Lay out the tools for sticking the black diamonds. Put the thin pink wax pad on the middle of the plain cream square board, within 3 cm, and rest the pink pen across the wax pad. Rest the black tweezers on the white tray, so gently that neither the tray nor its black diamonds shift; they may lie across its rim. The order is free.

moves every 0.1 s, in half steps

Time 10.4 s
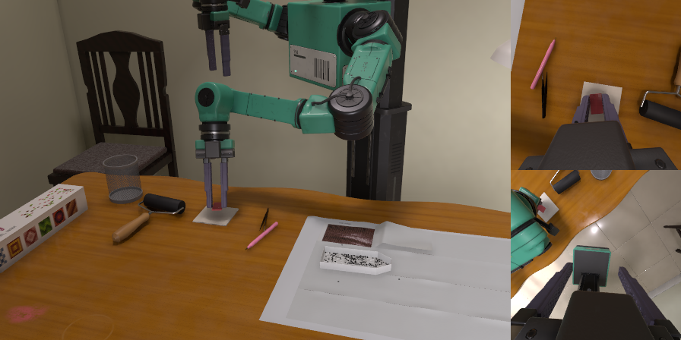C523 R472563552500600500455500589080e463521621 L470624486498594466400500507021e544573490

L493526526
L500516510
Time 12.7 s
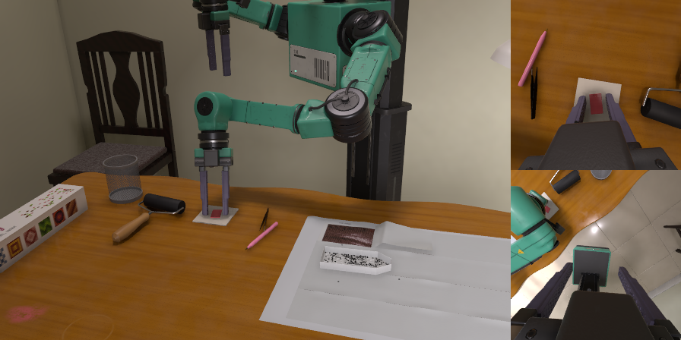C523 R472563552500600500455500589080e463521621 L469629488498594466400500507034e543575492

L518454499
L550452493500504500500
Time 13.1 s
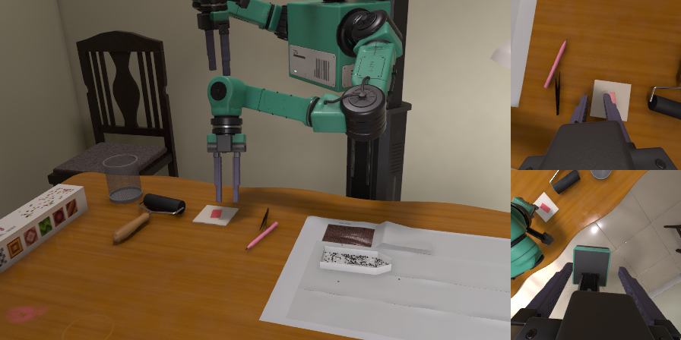C523 R472563552500600500455500589080e463521622 L479620486496594466401499510026e553573486

L603494485502512498500
L581508489502508498500
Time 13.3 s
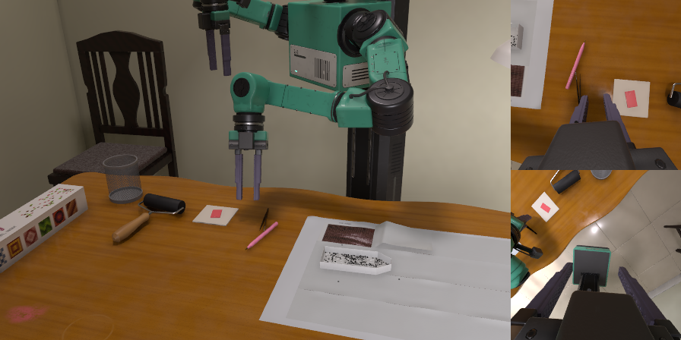C523 R472563552500600500455500589080e463521622 L491619484494594466401499515026e565568482

L552516494
L524512499500500498500
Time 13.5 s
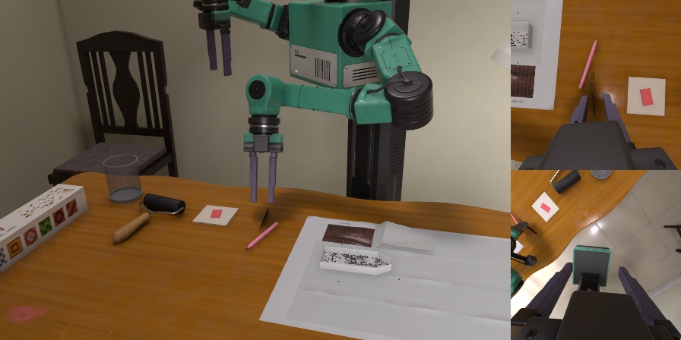C523 R472563552500600500455500589080e463521621 L496621483494594466401499516026e571566481

hold
L502500502
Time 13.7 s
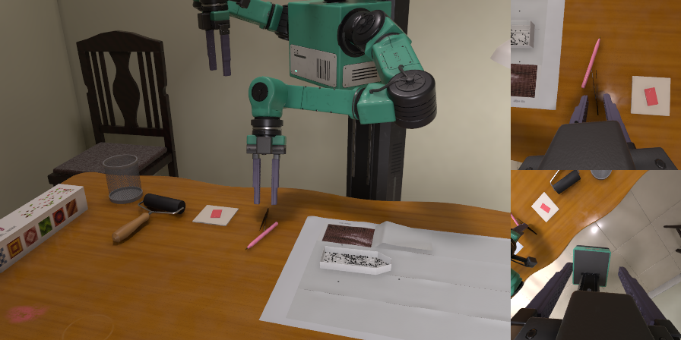C523 R472563552500600500455500589080e463521621 L497622483494594466401500516026e572566481

hold
hold
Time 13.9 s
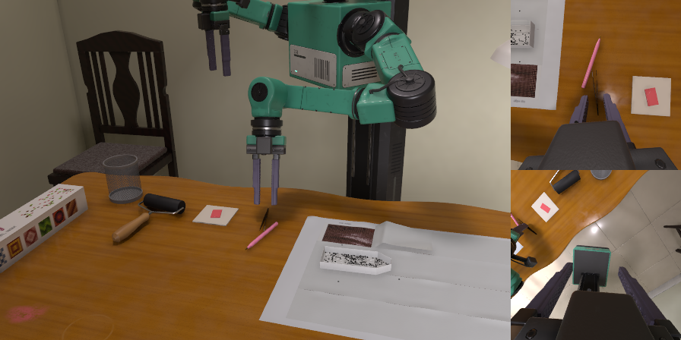C523 R472563552500600500455500589080e463521621 L497622483494594466401500516026e572566481

hold
hold
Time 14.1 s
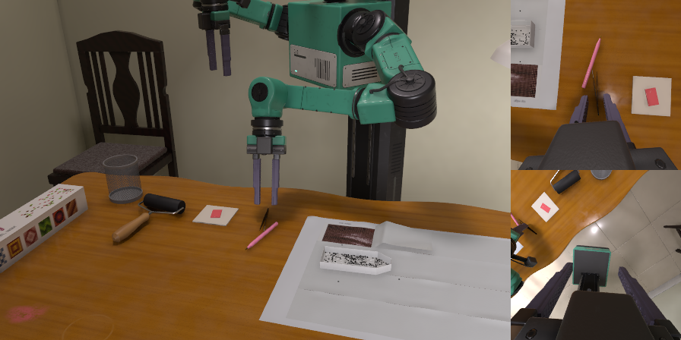C523 R472563552500600500454500589080e463521621 L497622483494594466401500516026e572566481

L500500500
hold
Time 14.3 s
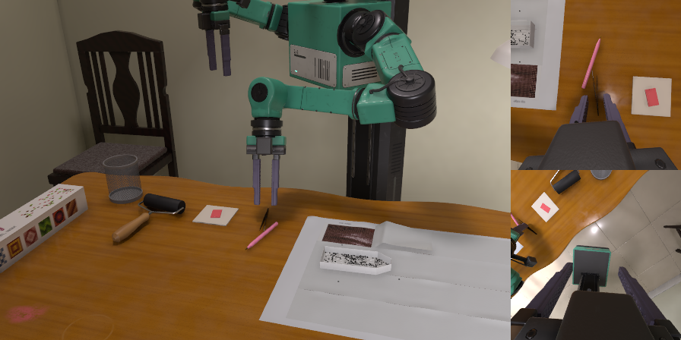C523 R472563552500600500455500589080e463521621 L497622483494594466401500516026e572566481

hold
hold
L500516502
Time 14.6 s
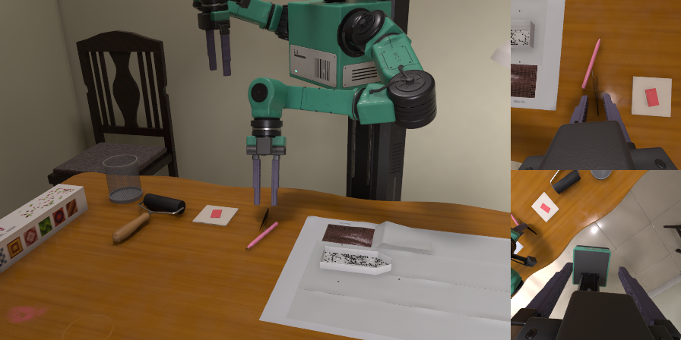C523 R472563552500600500455500589080e463521621 L497622483494594466401500516026e572566481

L500532502
L500532502
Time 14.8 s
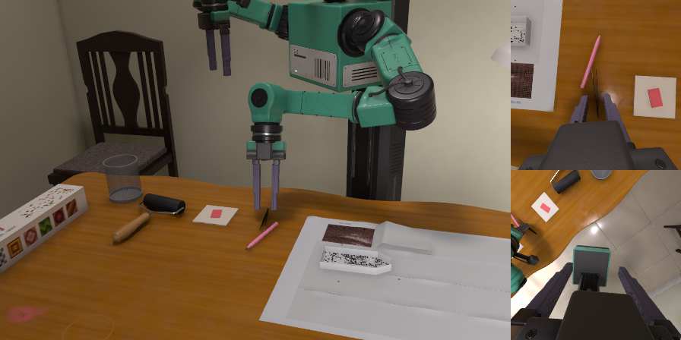C523 R472563552500600500455500589080e463521621 L497626483495594466401500516026e571567482

L500524502
L503514504
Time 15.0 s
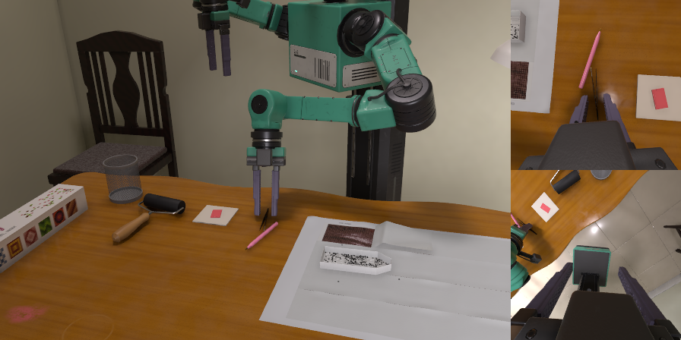C523 R472563552500600500455500589080e463521621 L497629483495594466401500516026e571568482

hold
L500498502
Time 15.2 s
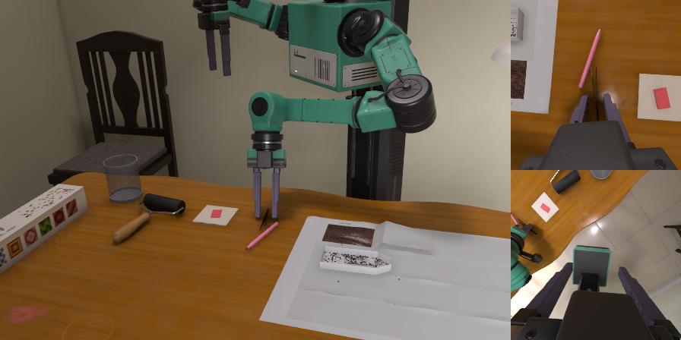C523 R472563552500600500455500589080e463521621 L497629483494594466401500516026e572568482

L500498502500500500474
hold
hold
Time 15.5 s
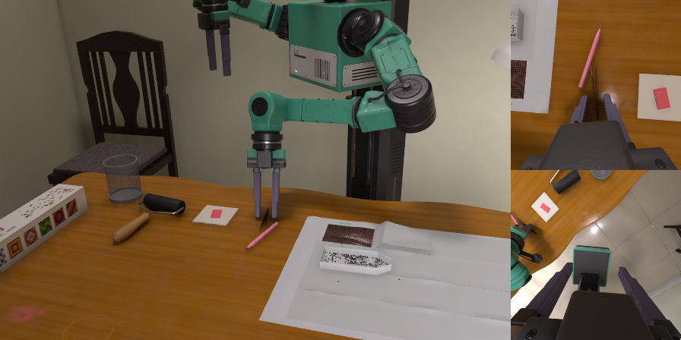C523 R472563552500600500455500589080e463521621 L497630483495594466401500516026e571568482

hold
hold
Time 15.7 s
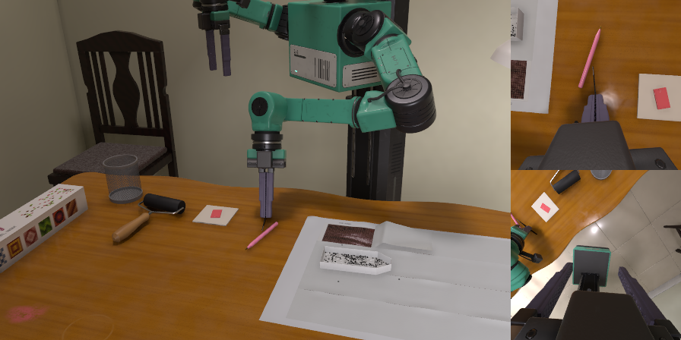C523 R472563552500600500455500589080e463521621 L497629483495594466401500516001e571568482

hold
L504478499
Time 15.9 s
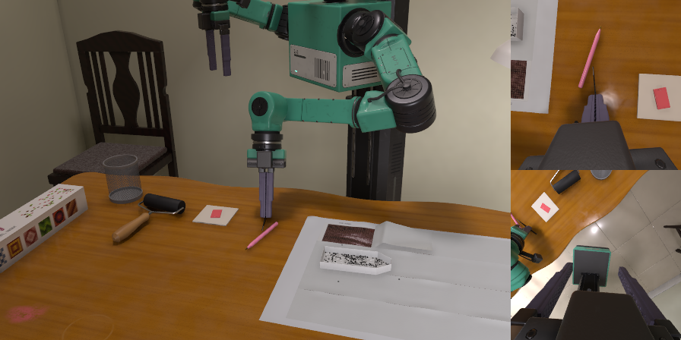C523 R472563552500600500455500589080e463521621 L497629483495594466401500516001e571568482

L509458492
L531456470
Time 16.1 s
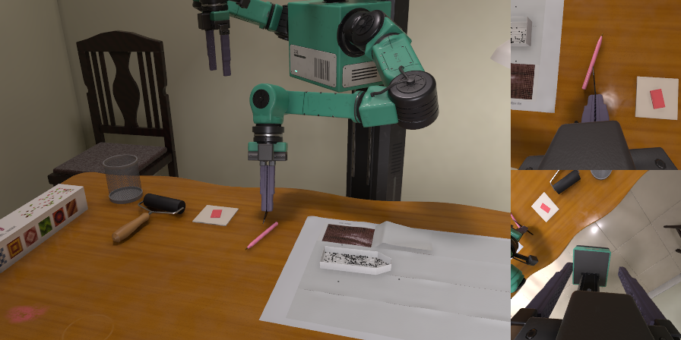C523 R472563552500600500455500589080e463521621 L498625482494594466401500516001e573566481

L553462447502500500500
L567476433
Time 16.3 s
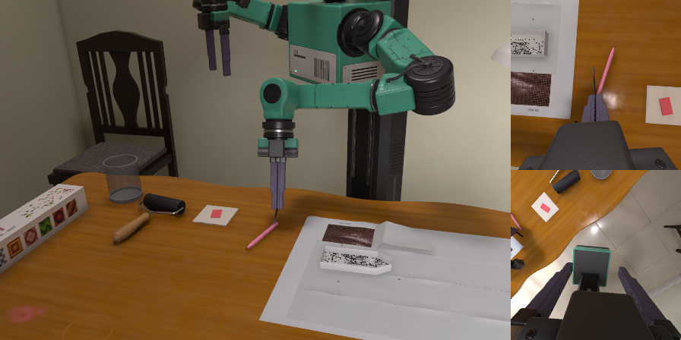C523 R472563552500600500455500589080e463521621 L505620474494594467401500516001e579559480

L572490427502502500500
L572494427502502500500
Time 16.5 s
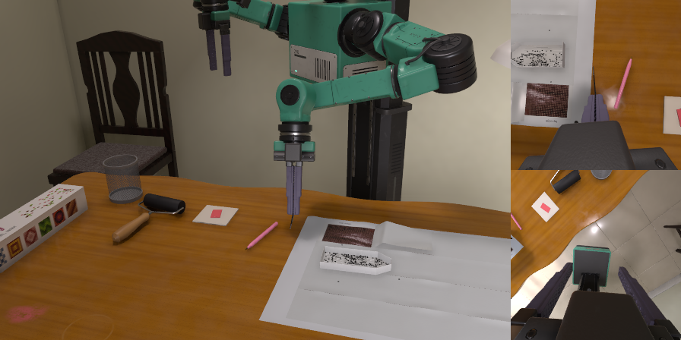C523 R472563552500600500455500589080e463521621 L513620466494594468401500517001e588549480

L570494428504502497500
L572496427
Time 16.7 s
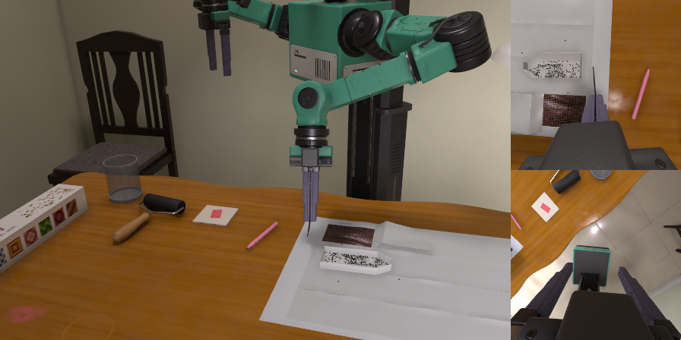C523 R472563552500600500455500589080e463521621 L521620458495595469402500518001e593539482

L572498427502502500500e533444524
L569504432e526462521
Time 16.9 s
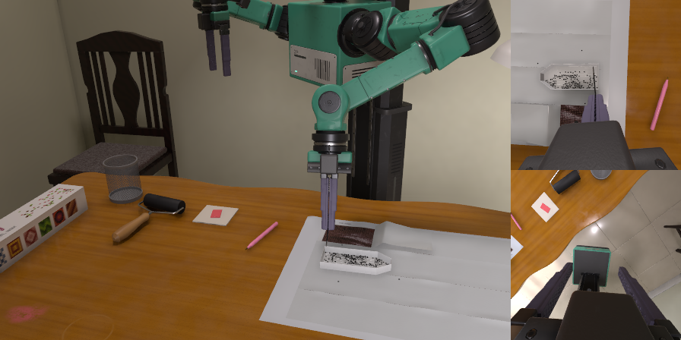C523 R472563552500600500455500589080e463521621 L529620449494595470402500519001e597533485

L562510440500502500500e515480514
L543518457
